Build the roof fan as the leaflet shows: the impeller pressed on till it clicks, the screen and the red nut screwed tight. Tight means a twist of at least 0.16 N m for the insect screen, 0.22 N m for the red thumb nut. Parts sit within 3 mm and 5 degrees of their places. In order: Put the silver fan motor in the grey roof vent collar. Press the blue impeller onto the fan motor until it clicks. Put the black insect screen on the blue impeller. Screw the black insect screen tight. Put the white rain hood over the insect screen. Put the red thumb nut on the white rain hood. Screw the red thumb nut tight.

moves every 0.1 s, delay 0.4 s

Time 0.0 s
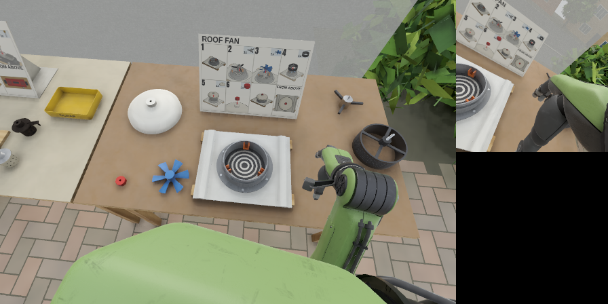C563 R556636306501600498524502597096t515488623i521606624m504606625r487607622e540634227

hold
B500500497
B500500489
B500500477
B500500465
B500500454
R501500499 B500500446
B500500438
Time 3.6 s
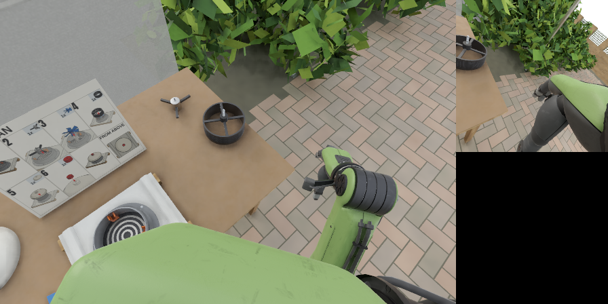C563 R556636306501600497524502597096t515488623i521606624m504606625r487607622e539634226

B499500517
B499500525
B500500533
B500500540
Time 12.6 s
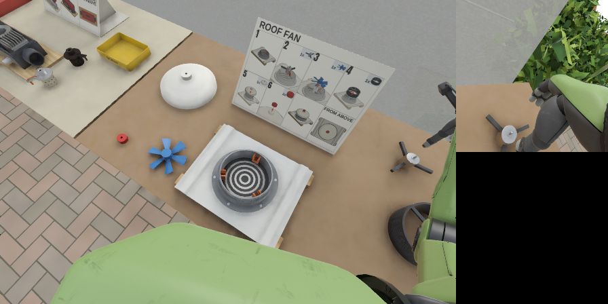C563 R646632331498600499598502522072t515503624i524590625m506590625r490540566e595608259

R500517500e501519501
R500512500e501516502
Re501509501
hold
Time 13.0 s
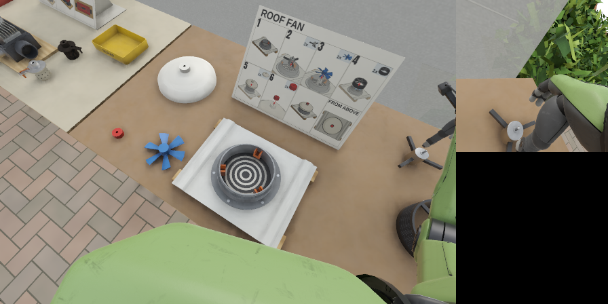C563 R645632331498600499598502522072t515503624i524590625m506590625r490540566e595608259

hold
hold
hold
R499503500t500504500i500497500m500497500
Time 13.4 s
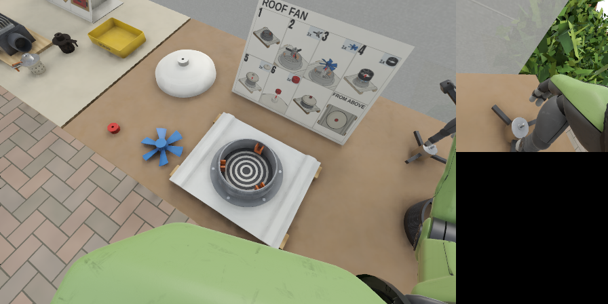C563 R645631331498600499598502522072t515503624i524590625m506590625r490540566e595606260

R499505500t500505500i500495500m500495500
R498507499t500505500m500495500
R498509499500499500500t500501500i499500500m500499500
R498511499t500508500i500497500m500497500
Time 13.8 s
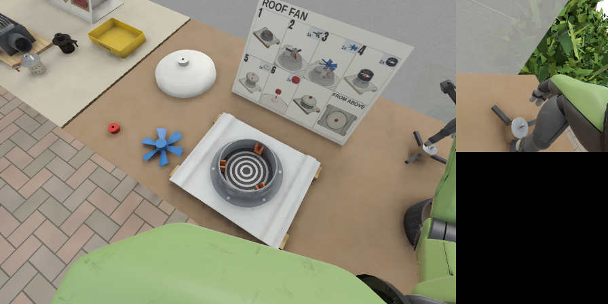C563 R645631331498600499598502522071t515504624i524590625m506590625r490540566e595606260

R498512499500499500500t500503500
R498512500500498500500t500507500i500496500m500496500
R499512501t500498500i500499500m500499500
R500511500500499500500t500498500
